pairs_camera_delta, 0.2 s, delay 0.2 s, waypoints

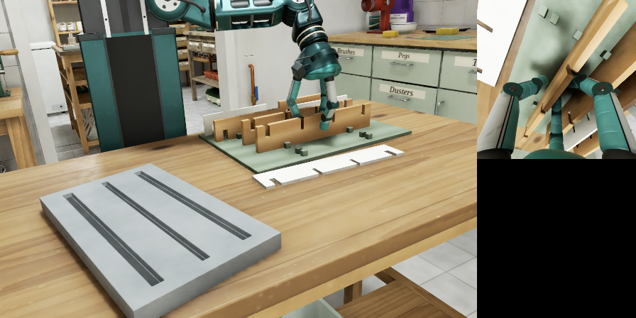R 169 -85 855, 6 93 36, -46 -29 84, 34, tips 0 -25 156, 22 13 153, -23 13 153. Base. Camera 289, -6 -93 -36

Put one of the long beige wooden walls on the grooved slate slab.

position x=+0 y=-1 z=+0 rotation rx=+0.0 ry=+0.5 rz=+0.1 grip=-4 thumb thumb_x=+0 thumb_y=+6 thumb_z=+0 index index_x=+0 index_y=+1 index_z=+0 middle middle_x=-1 middle_y=+1 middle_z=+0 | base forward=+1 left=+0 turn_left=+0.0
